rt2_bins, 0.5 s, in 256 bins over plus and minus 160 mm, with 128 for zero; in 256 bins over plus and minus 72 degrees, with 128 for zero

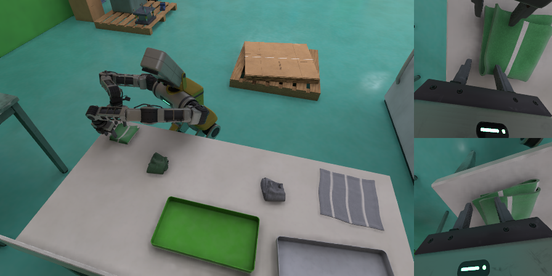R 367 -144 832, 18 11 -98, -46 89 1, 50. L 457 -99 833, -18 -10 -98, -46 89 -1, 50. Base. Camera 708 962 1822, -47 -49 -74, -72 70 0

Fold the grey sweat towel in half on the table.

0 130 131 143 128 128 128 139 130 132 142 128 128 128 139 128 128 128
